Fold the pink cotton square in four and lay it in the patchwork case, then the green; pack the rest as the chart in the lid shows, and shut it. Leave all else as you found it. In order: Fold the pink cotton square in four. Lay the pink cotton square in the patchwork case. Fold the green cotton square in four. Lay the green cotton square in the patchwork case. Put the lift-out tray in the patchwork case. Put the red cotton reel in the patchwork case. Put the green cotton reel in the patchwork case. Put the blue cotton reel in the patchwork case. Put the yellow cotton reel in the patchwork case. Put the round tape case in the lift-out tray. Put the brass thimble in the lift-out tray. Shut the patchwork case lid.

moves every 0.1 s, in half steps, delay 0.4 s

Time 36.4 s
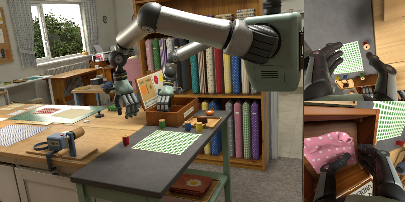C514 R502616657480589460460455420019t500481645i523518647m500518647r477518647e588521680 L458591573501600499431502572060t500540645i523462647m500462647r477463646e499498515

R512472521526500485500
R509486511514500492500r500501500
hold
hold
hold
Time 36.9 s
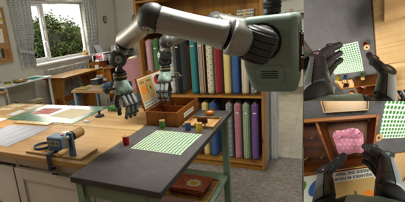C514 R506600665498600495455495411039t500471645i523528647m500528647r477527647e579504670 L458592572501600499431502572060t500540645i523462647m500462647r477463646e499498515

hold
hold
R503500498
R503500496
hold
hold
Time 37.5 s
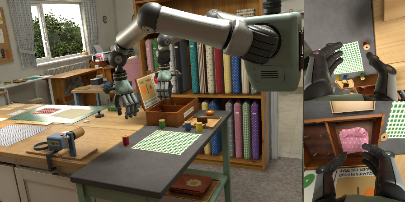C514 R506599666500600499455499411040t500471645i523528647m500528647r477528647e578503669 L458591572501600499431502572060t500540645i523462647m500462647r477463646e499498515

hold
R505502484500488500500t500497500i500503500m500503500r500503500 L512502498500498500500
R507506467500476500500t500493500i500507500m500506500r500507500 L522508499500496500500
R509508447500462500500t500490500i500510500m500509500r500510500 L531514499500492500500
R510510435500450500500 L539520496500490500500
R509512426500444500500r500504500e484488479 L550526495500488500500
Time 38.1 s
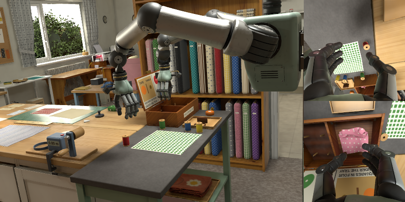C514 R506599665500600499456499410040t500471645i523528647m500528647r477528647e578503669 L458592572501600499431502572060t500540645i523462647m500462647r477463646e499498514

R510512423500442500500 L557528496500486500500
R511512425500442500500 L561530498500486500500
R511514425498442501500 L561532498500486500500
R510514423498440501500 L564532499502484499500
R511514425500442500500 L563532497502484499500
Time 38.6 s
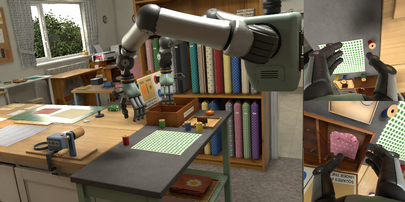C514 R508603649500600500498500400058t500461645i523538647m500537647r477537647e575501665 L468597572501600498425502566060t500540645i523462647m500462647r477463646e497501509

R511514425499442498500e471494464 L558538497500484500500
R511514425497440499500e471494461 L552544499500484500500
R509518431498442501500e472498463 L538548499
R511524437498444501500 L527550499
R508542449500458500500 L513542499500500500500
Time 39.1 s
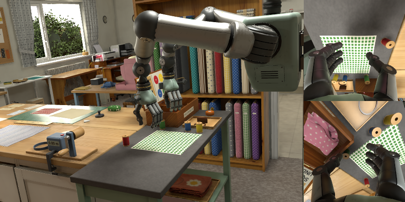C514 R511607628501600500552499415059t500461645i523538647m500537647r477537647e569499658 L485607572501600499416501554060t500540645i523462647m500462647r477463646e495506506

R506558462500474500500 L506536499
R504556479500488500500 L502526499
R503540494 L503516501
R504520500
L504500500
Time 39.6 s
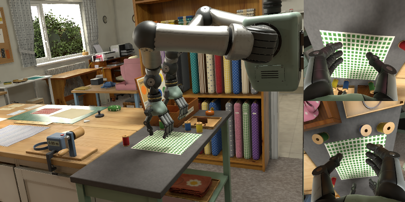C514 R513616612502600500586498448059t500461645i523538647m500537647r477537647e561502649 L492620572501600499413502549060t500540645i523462647m500462647r477463646e494514508

hold
hold
hold
hold
R501498502
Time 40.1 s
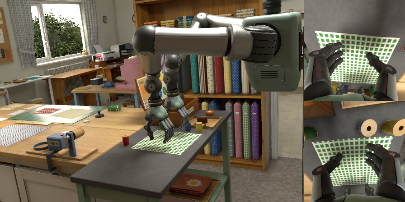C514 R513623610502600500587499451059t500461645i523538647m500537647r477537647e560506648 L492623572501600499413502549060t500540645i523462647m500462647r477463646e494516508

hold
hold
R503498501
hold
hold
R500504500 L500504500
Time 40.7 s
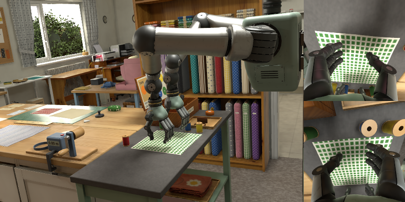C514 R513623610502600500587499451059t500461645i523538647m500537647r477537647e560506648 L492623572501600499413502549060t500540645i523462647m500462647r477463646e494516508

R497516502498500501500 L497516499
R495526503 L495528498
R495530503 L493532499
R496528500498500501500 L497532499
R500526500 L502528499
R503520501 L504522500
R502512499
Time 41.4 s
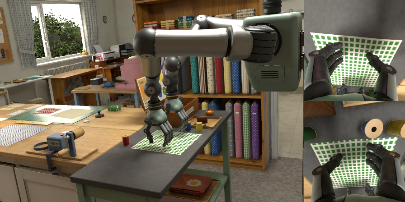C514 R511628611502600499587498451059t500461645i523538647m500537647r477537647e559510648 L490629572502600499413502549060t500540645i523462647m500462647r477463646e493519509

R502512499 L503512498
R503510501m500501500 L503510498499500498500
L503508498r500498500
R503508501
R504506500 Lr500498501
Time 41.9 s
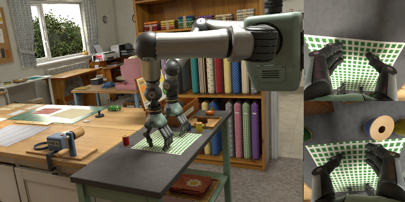C514 R511632611500600499587499451059t500460645i523538646m500537647r477537647e558513647 L490631572500600500413500549059t500539645i523463646m500463646r477463646e493521510

R504506500500500500500 L503506498i500499501m500498501
Ri500499500 Lt500502501
Li500499500
Rt500503500i500496500m500497500r500496500 Lt500497500i500503500m500503500r500503500
Rt500505500i500495500m500495500r500495500 L503506498t500495500i500505500m500505500r500505500
Rr500495500 Lm500505500r500505500
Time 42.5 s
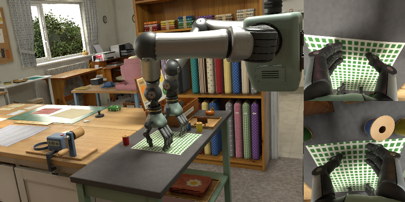C514 R511632611500600499587500451059t500461645i523538646m500538647r477537647e558513648 L490631572500600500413500549059t500539645i523462647m500462647r477462647e493521509

Rt500505500i500495500m500495500r500495500 Lt500495500i500505500m500505500r500505500
R504508500t500505500i500495500m500495500r500495500 L503506498500500500500t500495500i500505500m500505500r500505500
Rt500505500i500495500m500495500r500495500 Lt500495500i500505500m500505500r500505500
R504506500t500505500i500496500m500495500r500495500 Lt500495500i500505500m500505500r500505500
Rt500505500i500496500m500495500r500495500 Lt500495500i500505500m500505500r500505500
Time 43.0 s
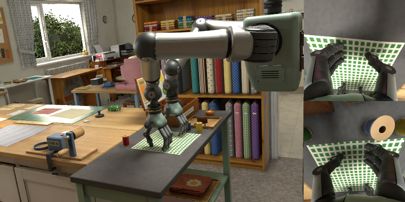C514 R511632611500600499587500451053t500463645i523534646m500534647r477533647e558513648 L490631572501600500413501549053t500536645i523466647m500466647r477466647e493521509

R503508501t500505500i500496500m500495500r500495500 L503508498t500495500i500505500m500505500r500505500
Ri500496500m500495500r500495500 Lt500495500i500505500m500505500r500505500
Rt500505500i500496500m500495500r500495500 L503506498t500495500i500505500m500505500r500505500
R504506500i500496500m500495500r500495500 Lt500495500i500505500m500505500r500505500
Rt500504500i500496500m500495500r500495500 Lt500495500i500505500m500505500r500505500
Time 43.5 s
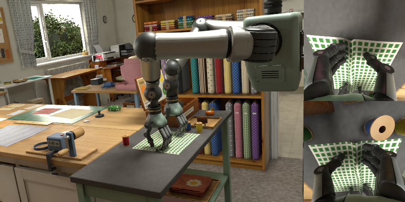C514 R511632611500600499587500451042t500468645i523529646m500527646r477526647e558513648 L490631572500600500413500549042t500532645i523473647m500472647r477473647e493521509

R504508500t500504500i500496500m500495500r500495500 Lt500495500i500505500m500505500r500505500
Rt500504500i500496500m500496500r500495500 Lt500495500i500505500m500505500r500505500
R506506499502502499500t500504500i500496500m500496500r500495500 Lt500495500i500505500m500505500r500505500
Rt500504500i500496501m500496500r500495500 Lt500495500i500505500m500505500r500505500
R504508500500500500500t500504500m500496500r500495500 L503508496t500495500i500505500m500505500r500505500
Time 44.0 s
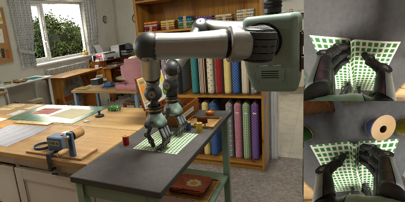C514 R511632611500600499587500451032t500471645i523523646m500520646r477519647e558513648 L490631572500600500413500549029t500527645i523480647m500480647r477480647e493521509

Rt500504500i500496500m500496500r500495500 Lt500495500i500505500m500505500r500505500
Rt500504500i500496500m500496500r500495500 Lt500496500i500505500m500505500r500505500
Rt500504500i500496500m500496500r500495500 Lt500496500i500505500m500505500r500505500
Rt500504500m500496500r500495500 Lt500496500i500504500m500505500r500505500
R504506500t500504501i500497501m500496501r500496501 Li500504500m500504500r500505500
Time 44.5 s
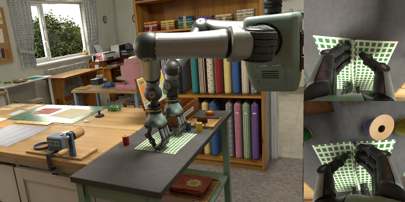C514 R511632611499600500587501450021t500476645i523518646m500515646r477512646e558513648 L490631572500600500413500549016t500520645i523487646m500487646r477487646e493521509

Ri500497501m500496501r500496501 L505506497t500496500i500504500m500504500r500504500
Rt500504500i500496500m500496500r500495500 Li500504500m500504500r500504500
R503508501t500505500i500496500m500495500r500495500 Lt500497501i500504501m500504501r500504501
Rt500505500i500496500m500495500 Lt500497501i500504501m500504501r500504501
Rt500505500i500496501m500495500 L501508497t500496500i500504500m500502500r500503500
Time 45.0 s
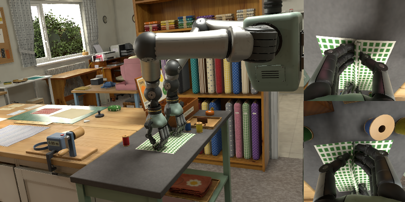C514 R511632611499600500587501450011t500480645i523512646m500509647r477505647e558513648 L490631572500600500413500549004t500515644i523494646m500494646r477495646e493521509

Rt500500499i500496501m500495500 L501508497t500497499i500502499m500503499r500502499
Rt500499500i500495500 Lt500490496i500505497m500507497r500506497
Ri500495500 Lt500484493i500508496m500510496r500508496
R504506503i500498500r500499500 Lt500482492i500508496m500511495r500509496
Rt500506498i500499499m500497498r500496498 Lt500483492
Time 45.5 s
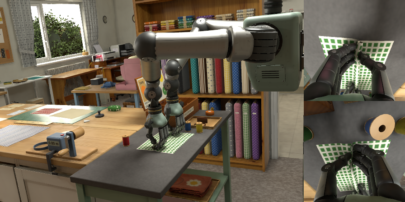C514 R511632611499600500587501450001t500484645i523506646m500502647r477501647e558513648 L490631572500600500413500549001t500514645i523498647m500495647r477499647e493521509

Rt500513495i500496498m500494497r500493497
Rt500517493i500494497m500491496r500492496
R505506502 L503506496i500501500r500504498
R505508502
hold
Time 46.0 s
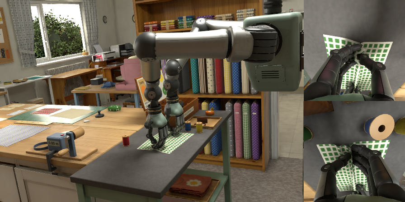C514 R511632611499600500587501451000t500484644i523501645m500501646r477498646e558513648 L490631572500600500413500549000t500512645i523506643m500495647r477504645e493521509

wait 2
R500484500e503502505 L501484502
R492460502e508494510 L495460507
R478440510m500489495e507480505 L482438517m500513495
R469432518 L471430521501500502500
R455430525501500502500 L457430529
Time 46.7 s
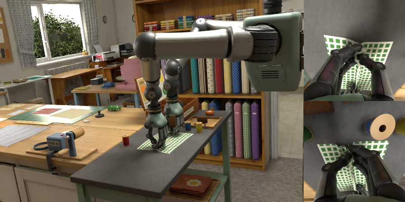C514 R511632611499600500587501451000t500486644i523496643m500502647r477495644e558513648 L490631572501600500413500549000t500512644i523506643m500494647r477504645e493520509

R444432531 L445432533500500504500
R441436533504498503500 L442434535501500506500m500515494
R452446529506498506500 L452446529503500510500
R501496502512500518500e508504518 L500496500512500521500e494512469
R548544475521502534500i500499500 L547546474519500533500
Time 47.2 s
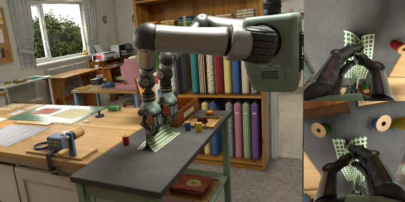C514 R501615615499600500587501450000t500487644i523496643m500503647r477493643e560505647 L481614578500600501413499549000t500509643i523507643m500493648r477505644e495511512

R568566462522500540500 L567566460523500537500r500503498
R566564463521500538500t500514494 L565564461523500537500
R561564466519500533500 L563564465521500534500
R553558472517500530500 L554558470517500530500
R546546476514500524500 L547546474514500524500
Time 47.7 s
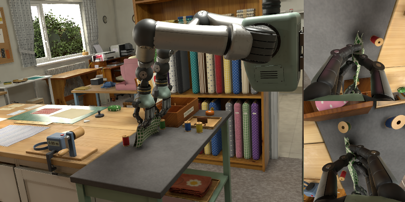C514 R499613616481598512585522452000t500487644i523496643m500503647r477493643e562506650 L479613579481598510415478548000t500508643i523507643m500492649r477506644e494513503

R538528481509500516500 L538528481511500516500
R525514488505500509500 L525514488
hold
L504500500
hold
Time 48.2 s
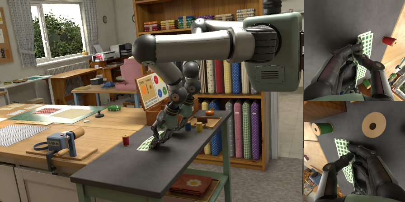C514 R513628609455586525575551458000t500488644i523495643m500504648r477493644e555515642 L492627571455586525426448542000t500508643i523507643m500492649r477506644e493525499

hold
hold
Rt500512494i500501500m500489495r500499499 Lt500489495i500499500m500514494r500501499
Rt500507497i500507501m500496497r500507501 Lt500496498i500492502m500507496r500494501
Rt500499500i500515503m500506499r500516503 Lt500504501i500483504m500498498r500484503
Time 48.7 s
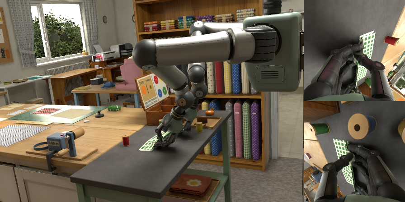C514 R514629608453584527574554459000t500488644i523495643m500504648r477493644e554516641 L494629570453584526427446542000t500508643i523507643m500492649r477506644e493526499

Rt500496501i500517503m500510499r500519503 Lt500508502i500481504m500494498r500482503
Rm500509499 Lt500509502i500486502m500494498r500486502
Rm500506500
L504498500t500503501m500498500
hold
R503500498
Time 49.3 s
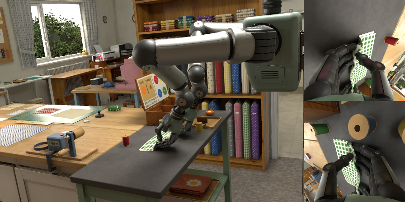C514 R514629608453584527574554459006t500487644i523510646m500510646r477509646e554516641 L494629570453584526426446542005t500512644i523491646m500489647r477491646e493526499

Lt500499500
R504498500
L504498500
R508498498498500497500t500496500i500504500m500503500r500504500 L510498497498500497500t500503500i500497500m500497500r500497500
R516498491491500489500t500493500i500507500m500507500r500507500 L517498493493500488500t500507500i500493500m500494500r500493500
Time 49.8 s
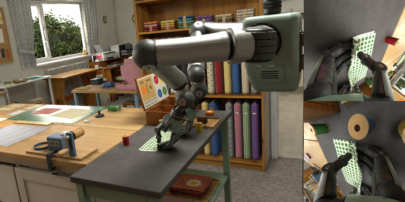C514 R515629607453584527574554459012t500485645i523514646m500514646r477514647e554516641 L494629570453584526426446541013t500516645i523486647m500486646r477486647e493526499

R521490488485504477500t500490500i500510500m500510500r500510500 L520488487485500477500t500510500i500490500m500491500r500491500
R522478486477512467500t500489500i500511500m500511500r500511500 L519472480477500463500t500511500i500489500m500489500r500489500
R511462487472522463500t500488500i500512500m500511500r500511500 L506452474471500452500t500512500i500489500m500488500r500489500
R494444494470534462500t500488500i500512500m500511500r500512500e525474532 L485430469468500447500t500512500i500489500m500488500r500488500e506442483
R477440497470544466500t500488500i500511500m500511500r500511500e516480521 L474418453474500453500t500512500i500489500m500488500r500488500e510444469
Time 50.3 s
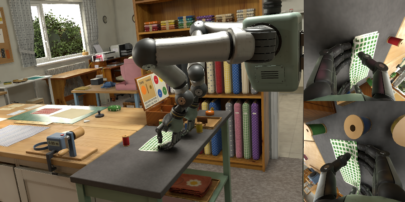C514 R518629606462590522578544455023t500479645i523520646m500520646r477520647e556515645 L497628568462590521422456544023t500521645i523480647m500481647r477480647e493524499

R469450494474550473500t500491500 L471420424484500472500i500492500e514456435
R469468490483554482500 L473432398494500490500e523468405
R470484487493558492500 L474440384e534468392
R471496484499562498500 L475446381e543466393
R468506484500562500500 L476446383e549480395
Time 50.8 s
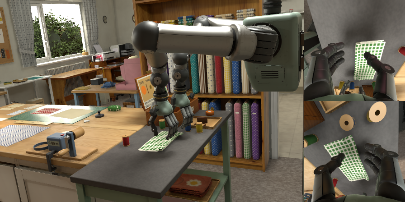C514 R515617603496600503564505424055t500463645i523536646m500536646r477536647e561510651 L495611556500600500413500549056t500537645i523464647m500464647r477464647e495511488

R465510487500562500500 L479450393e549496406
R465512487500564500500 L482460410e541506426
R464510486500564500500e480514463 L486470434
R463510484500564500500e479510459 L492480461
R467510486501558502500e482518464 L497490483
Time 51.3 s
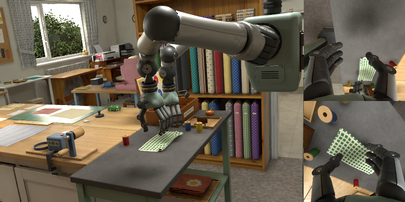C514 R506616599500600500511500401059t500461645i523537646m500537646r477537647e557516646 L488596524501600500413501549059t500539645i523463647m500462647r477462647e508505457

R476516490501548502500e486528471
R484518493500532500500e489524476
R494518497500514500500 L504496503
R499512498
R503504501
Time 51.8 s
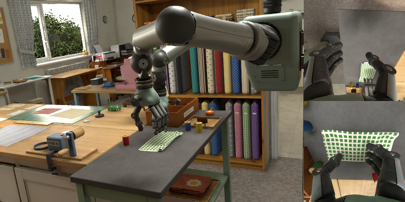C514 R497620595500600500456500410059t500461645i523537646m500537646r477537647e552521637 L486592513501600500413501549059t500539645i523463647m500462647r477462647e513506449

hold
hold
hold
hold
hold
